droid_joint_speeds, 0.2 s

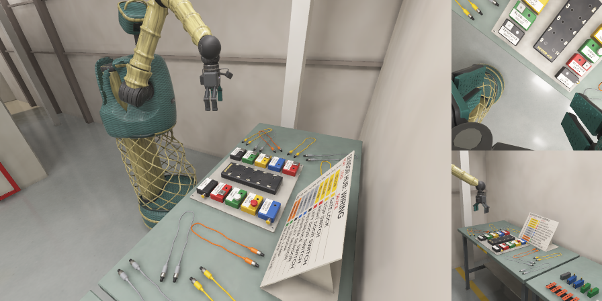R joints 156 -14 -40 113 30 -60 -51, 588 -439 1195, 0 0 -100, 0 -100 0, 112. Torso joints 637. Base. Camera 794 -1313 1510, -16 84 -52, 99 16 -5

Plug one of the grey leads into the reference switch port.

[0.00, 0.00, 0.00, 0.00, 0.00, 0.00, 0.00, 0.36, 0.000, 0.000, 0.000, 0.00]
